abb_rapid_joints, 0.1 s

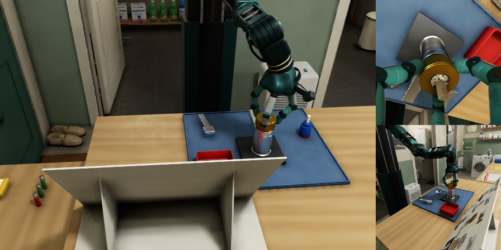R joints 4 46 49 31 -95 91, 615 1 1016, 0 -16 -99, -4 -99 16, 46, tips 0 -31 151, 28 16 151, -27 16 151. Torso joints 844. Base. Camera 1336 -332 1546, -80 13 -58, 16 99 0
MoveAbsJ [3.5,45.8,49.4,31.2,-94.8,91.3], vmax, fine, tool0;
g_MoveTo 46.4;
Set_thumb [0.0,-30.9,151.1];
Set_index [27.6,16.0,151.4];
Set_middle [-27.4,15.8,151.4];
Set_torso [844.2];
Set_base [0.0,0.0,0.0];

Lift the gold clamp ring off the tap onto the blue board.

MoveAbsJ [3.4,48.3,45.2,30.5,-99.8,80.4], vmax, fine, tool0;
g_MoveTo 31.8;
Set_thumb [0.0,-1.0,136.3];
Set_index [-8.4,-5.0,128.5];
Set_middle [9.4,-5.5,128.2];
